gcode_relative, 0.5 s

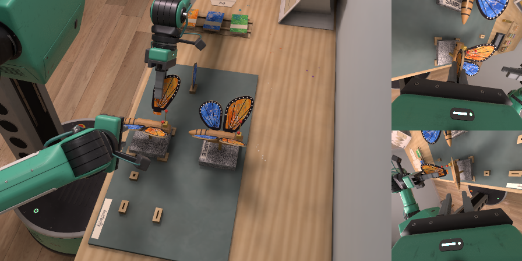R 414 -278 221, -6 71 -70, 2 -71 -71, 26. L 434 -78 153, 1 -61 -79, 3 -79 61, 2. Camera 738 -798 1015, -17 58 -80, 97 26 -1

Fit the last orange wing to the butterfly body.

T2 G91 G1 X-0.3 Y-3.6 Z-2.5 A-0.1 B0.3 C0.9 S0.5
